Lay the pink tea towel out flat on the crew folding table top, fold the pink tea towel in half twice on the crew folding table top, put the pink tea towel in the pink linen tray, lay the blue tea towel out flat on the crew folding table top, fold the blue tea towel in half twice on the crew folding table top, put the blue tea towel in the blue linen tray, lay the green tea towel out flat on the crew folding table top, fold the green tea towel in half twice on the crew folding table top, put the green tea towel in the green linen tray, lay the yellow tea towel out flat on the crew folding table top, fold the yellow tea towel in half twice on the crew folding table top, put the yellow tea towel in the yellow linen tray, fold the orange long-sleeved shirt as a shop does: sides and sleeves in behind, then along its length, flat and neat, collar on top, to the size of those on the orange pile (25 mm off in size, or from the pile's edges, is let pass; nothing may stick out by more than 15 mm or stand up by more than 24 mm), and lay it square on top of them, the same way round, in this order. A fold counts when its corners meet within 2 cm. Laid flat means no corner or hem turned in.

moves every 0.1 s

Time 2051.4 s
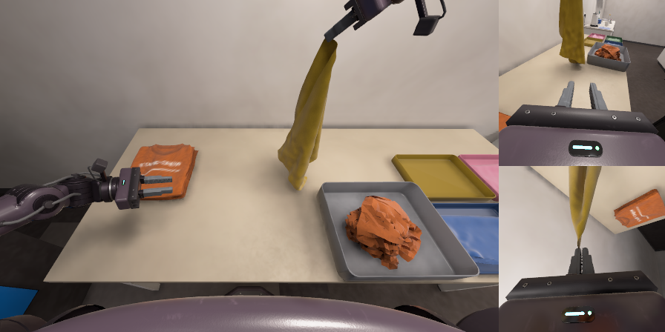C550 R546529378459570558431518430002e609514278 L442610328592528529530501405029e369554236 E500550

R476475484501494510500 L505497503502504491500
R479477483501494509500 L505498502502503492500
R482481480501496507500 L504498502502503493500
R486484478501497506500 L503498501501503494500
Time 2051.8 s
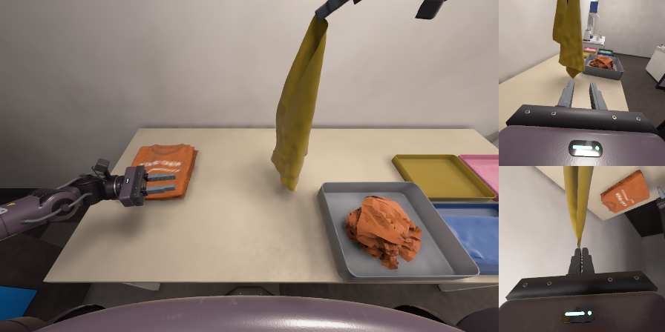C550 R535518370444562555435509425002e610514277 L444608330596513523523500403029e370553244 E500550

R488484478501497505500 L503499501501502495500e501503511
R489485478500497505500e501497495 L504499501501502495500e501505509
R489485478500497505500 L504498501501502495500e502504510
R489484478501497505500 L504499501501502495500
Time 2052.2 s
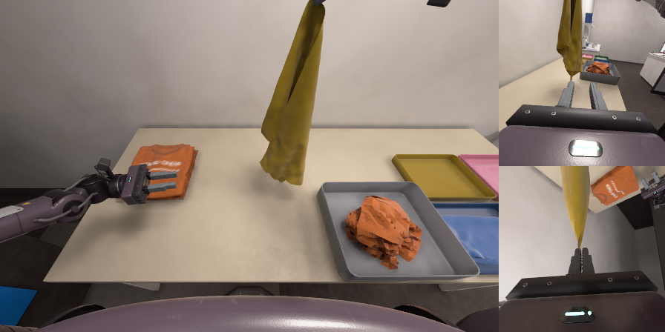C550 R529511361438557554438505422002e612515274 L446608331598505519519500402029e370554249 E500550

R489484478501497504500 L503499502501502495500
R490484478500497504500 L503500501501502496500
R489485479500497504500 L503499500501502496500
R489487480501497504500 L503499501500501496500
